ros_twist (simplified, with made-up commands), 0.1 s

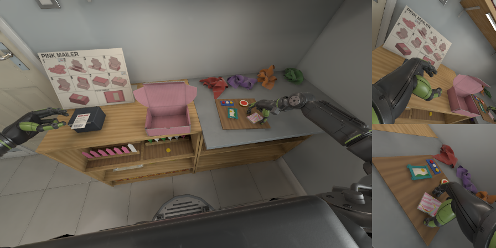R 494 -458 22, 1 0 -100, 94 34 1, 74, tips 15 2 124, 23 92 125, 6 91 125, -10 40 66, -21 39 59. L 460 406 190, 29 -92 -26, -95 -30 0, 41, tips 15 -19 124, 23 -75 125, 6 -75 125, -10 -41 66, -21 -39 60. Base. Head -8 52. Camera 94 -10 542, 61 -9 -79, -14 -99 0

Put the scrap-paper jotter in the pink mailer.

right_twist: {linear: {x: 0.000, y: 0.000, z: 0.000}, angular: {x: 0.00, y: 0.00, z: 0.00}}
right_gripper: {position: 0.059}
right_thumb: {thumb_x: 0.003, thumb_y: 0.118, thumb_z: 0.000}
right_index: {index_x: 0.000, index_y: -0.122, index_z: 0.000}
right_middle: {middle_x: -0.001, middle_y: -0.126, middle_z: -0.004}
right_ring: {ring_x: 0.000, ring_y: 0.000, ring_z: 0.000}
right_little: {little_x: 0.000, little_y: 0.000, little_z: 0.000}
left_twist: {linear: {x: 0.000, y: 0.000, z: 0.000}, angular: {x: 0.00, y: 0.00, z: 0.00}}
left_gripper: {position: 0.041}
left_thumb: {thumb_x: 0.000, thumb_y: 0.000, thumb_z: 0.000}
left_index: {index_x: 0.000, index_y: 0.000, index_z: 0.000}
left_middle: {middle_x: 0.000, middle_y: 0.000, middle_z: 0.000}
left_ring: {ring_x: 0.000, ring_y: 0.000, ring_z: 0.000}
left_little: {little_x: 0.000, little_y: 0.000, little_z: 0.000}
cmd_vel: {linear: {x: 0.000, y: 0.000}, angular: {z: 0.00}}
head: {pan: 0.00, tilt: 0.00}
